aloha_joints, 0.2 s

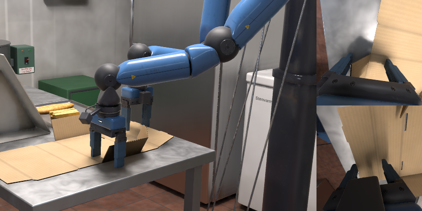R joints -14 -1 101 0 -98 -91, 419 -133 35, 3 1 -100, 97 26 3, 73. L joints -16 35 45 1 -80 -149, 598 63 14, 0 -2 -100, 27 -96 2, 93. Torso joints 819. Base. Camera 1125 1331 512, -46 -85 -25, -89 46 4
[-0.276, 0.608, 0.788, 0.020, -1.399, -2.594, 0.99, -0.237, -0.024, 1.765, 0.000, -1.718, -1.596, 0.78, 0.819, 0.000, 0.000, 0.000]

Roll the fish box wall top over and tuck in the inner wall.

[-0.286, 0.654, 0.662, 0.001, -1.364, -2.588, 1.00, -0.237, 0.020, 1.769, 0.006, -1.743, -1.589, 0.75, 0.818, 0.000, 0.000, 0.000]
